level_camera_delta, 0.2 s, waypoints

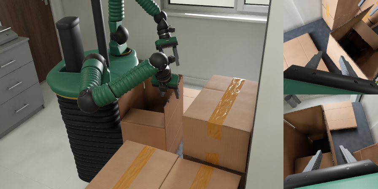R 76 721 1207, 18 86 48, 94 0 -35, 60. L 107 716 1503, 17 86 -49, -95 1 -32, 60. Camera 1123, -4 51 86, 100 7 0

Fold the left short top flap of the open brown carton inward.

R507529518500501500500 L499528497500501500500
